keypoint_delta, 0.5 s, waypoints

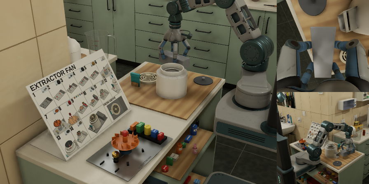R 177 689 1670, 0 100 0, -100 0 1, 83, tips 0 -50 157, 52 0 157, 0 51 157, -51 0 157. Base. Camera 797, -1 47 88, 100 1 0

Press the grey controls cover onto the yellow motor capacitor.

R497423472486500501516500500t500508499i486500497m500487497r513500497 B500500500
